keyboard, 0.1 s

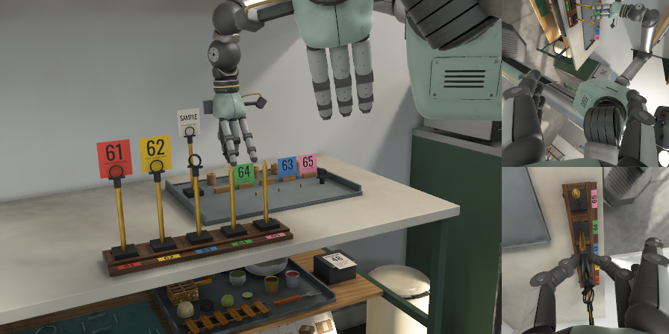R -58 300 1207, 2 100 -5, 38 -6 -92, 11, tips 0 -16 145, 23 91 139, 0 12 147, -23 82 143. L 99 32 634, 17 47 86, -9 -87 49, 126, tips 0 76 145, 23 -74 147, 0 -74 147, -23 -74 147. Base. Camera 527, -1 27 96, 100 3 0

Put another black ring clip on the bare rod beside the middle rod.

R> x11
